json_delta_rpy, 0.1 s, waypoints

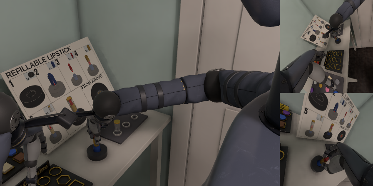R 615 -204 70, 5 -4 -100, 88 -48 6, 16, tips 14 32 124, 24 63 125, 6 62 125, -10 43 56, -22 42 51. L 474 75 231, 0 0 -100, -74 67 0, 96, tips 15 12 123, 21 -106 124, 4 -106 125, -13 -107 122, -28 -104 102. Base. Camera 16 292 662, 56 -67 -49, -77 -64 0

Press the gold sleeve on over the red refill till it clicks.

{"right": {"position": {"x": 1.6, "y": -2.1, "z": 18.6}, "rotation": {"roll": 0.0, "pitch": -0.1, "yaw": 0.0}, "grip": 0.31, "thumb": {"thumb_x": 0.0, "thumb_y": -7.9, "thumb_z": 0.0}, "index": {"index_x": 0.0, "index_y": 7.2, "index_z": -0.1}, "middle": {"middle_x": 0.0, "middle_y": 7.5, "middle_z": 0.0}, "ring": {"ring_x": 0.0, "ring_y": -2.5, "ring_z": 3.0}, "little": {"little_x": 0.5, "little_y": -2.0, "little_z": 2.0}}, "left": {"position": {"x": 0.2, "y": 0.1, "z": -0.6}, "rotation": {"roll": 0.0, "pitch": 0.0, "yaw": 0.8}}, "base": {"forward": -0.3, "left": 0.0, "turn_left": 0.0}}
